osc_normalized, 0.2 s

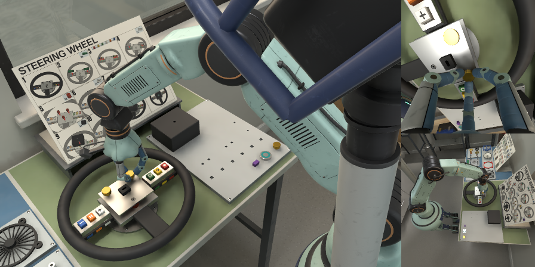R 516 154 89, 0 0 -100, 57 -82 0, 19, tips 0 -17 146, 15 9 146, -14 10 147. Base. Camera -84 494 823, 51 -53 -68, -75 -66 -5

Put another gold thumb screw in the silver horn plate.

[0.000, 0.000, 0.000, -0.004, 0.003, -0.531, 0.95, 0.000, -0.007, 0.002, 0.000, 0.000, 0.000, -0.001, -0.006, -0.006, 0.000, 0.000, 0.000]
